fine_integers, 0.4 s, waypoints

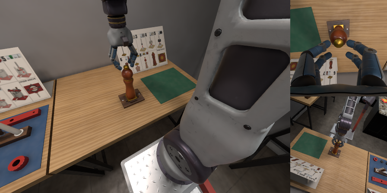R 714 38 237, 0 0 -100, 5 100 0, 39, tips 19 -27 147, 18 28 147, -18 28 147, -18 -28 147. Camera 299 153 483, 57 -31 -76, -48 -88 0
71395,3826,23652,-860,-31397,37,3941,1883,-2744,14700,1842,2796,14668,-1842,2771,14661,-1842,-2770,14657

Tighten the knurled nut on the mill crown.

71003,5004,23618,9061,-30079,44,3934,1883,-2699,14696,1842,2721,14663,-1842,2731,14655,-1842,-2729,14651
